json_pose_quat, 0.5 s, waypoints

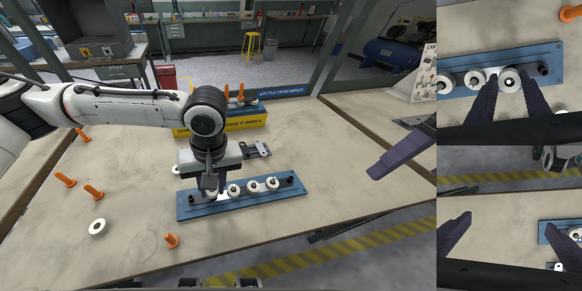R 315 -389 198, 0 0 -100, 0 100 0, 128. L 342 18 66, 0 0 -100, -20 98 0, 38. Base. Camera 150 0 450, 69 0 -72, 0 -100 0
{"right": {"position": [0.315, -0.389, 0.198], "rotation": [0.000, 0.000, -1.000, 0.000], "gripper": 0.128}, "left": {"position": [0.342, 0.018, 0.066], "rotation": [0.000, -0.102, 0.995, -0.001], "gripper": 0.038}, "base": [0.000, 0.000, 0.000]}

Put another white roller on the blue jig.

{"left": {"position": [0.342, 0.017, 0.062], "gripper": 0.028}}
